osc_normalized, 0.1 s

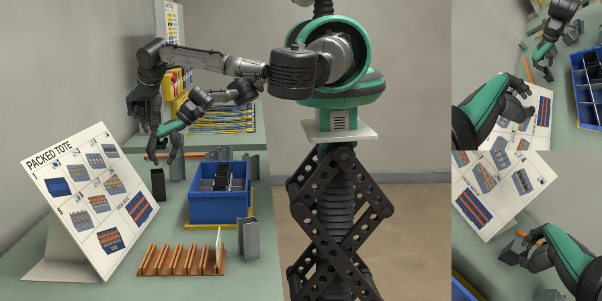R 502 69 121, 13 4 -99, 95 27 14, 24, tips 15 27 124, 24 67 126, 6 66 125, -10 40 66, -21 39 60. L 484 265 264, 1 0 -100, -51 86 -1, 24, tips 15 -27 124, 24 -67 125, 6 -66 125, -10 -40 66, -22 -39 59. Base. Camera 215 1448 507, 7 -97 -25, -100 -6 -4

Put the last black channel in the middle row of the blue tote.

[0.004, 0.002, -0.023, 0.000, 0.000, 0.000, 0.53, -0.001, 0.018, 0.000, 0.000, -0.019, 0.000, 0.000, -0.014, 0.000, 0.000, 0.000, 0.000, 0.000, 0.000, 0.000, 0.000, 0.000, 0.000, 0.000, 0.000, 0.000, 0.50, 0.000, 0.000, 0.000, 0.000, 0.000, 0.000, 0.000, 0.000, 0.000, 0.000, 0.000, 0.000, 0.000, 0.000, 0.000, 0.000, 0.000, 0.000]
